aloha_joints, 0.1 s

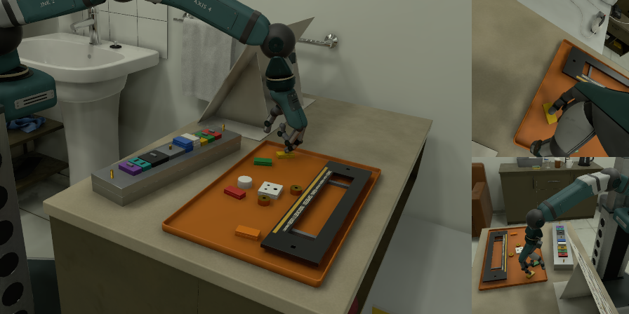R joints 71 60 53 57 32, 304 -632 44, 19 44 -88, -16 -87 -47, 34, tips 15 13 124, 15 81 125, 7 43 74. Torso joints 559. Base. Camera -664 -1007 475, 81 40 -43, 47 -88 6
[1.248, 1.047, 0.917, 0.994, 0.565, 0.36, 0.015, 0.013, 0.124, 0.015, 0.081, 0.125, 0.007, 0.043, 0.074, 0.559, 0.000, 0.000, 0.000]

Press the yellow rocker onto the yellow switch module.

[1.259, 1.084, 0.851, 1.025, 0.554, 0.38, 0.015, 0.012, 0.124, 0.015, 0.085, 0.126, 0.007, 0.043, 0.074, 0.559, 0.000, 0.000, 0.000]
